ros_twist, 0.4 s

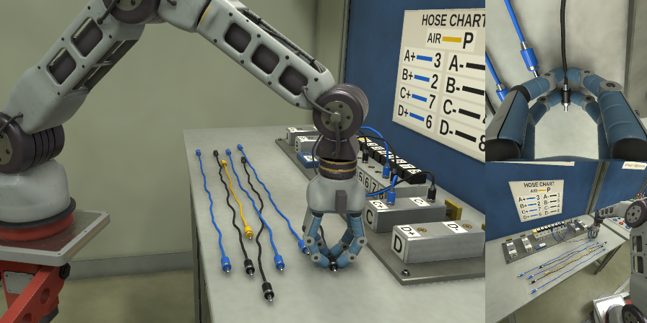R 208 -645 15, 2 -1 -100, 17 -99 1, 1, tips 18 -9 147, 18 8 147, -18 12 146, -18 -14 146. Base. Camera -469 -620 402, 93 18 -32, 19 -98 0

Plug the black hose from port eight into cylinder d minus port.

twist: {linear: {x: 0.001, y: -0.007, z: 0.044}, angular: {x: -0.01, y: -0.02, z: -0.02}}
gripper: {position: 0.000}
thumb: {thumb_x: 0.000, thumb_y: 0.000, thumb_z: 0.000}
index: {index_x: 0.000, index_y: 0.000, index_z: 0.000}
middle: {middle_x: 0.000, middle_y: 0.000, middle_z: 0.000}
ring: {ring_x: 0.000, ring_y: 0.000, ring_z: 0.000}
cmd_vel: {linear: {x: 0.000, y: 0.000}, angular: {z: 0.000}}
